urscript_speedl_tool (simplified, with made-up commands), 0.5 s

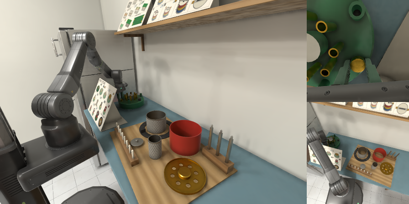R -309 447 1159, 0 100 0, -48 0 -87, 31. Base. Camera 520, -2 39 92, 100 4 0

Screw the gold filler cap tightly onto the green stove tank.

speedl(in_tool([0.000, -0.001, 0.000, 0.00, 0.00, 0.01]), a=5)
rq_move(149)
set_base([0.000, 0.000, 0.000])
